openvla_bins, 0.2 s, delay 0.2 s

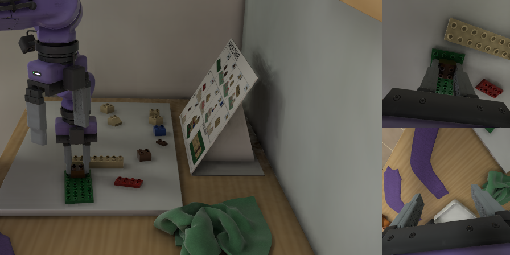R -225 0 1012, -4 93 37, 53 -29 80, 94. L -274 95 1413, -4 93 36, 98 -4 20, 30. Base. Camera 662, 5 -93 -37

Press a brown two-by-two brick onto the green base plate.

128 128 128 128 128 128 255 128 130 129 128 128 128 0 128 128 128
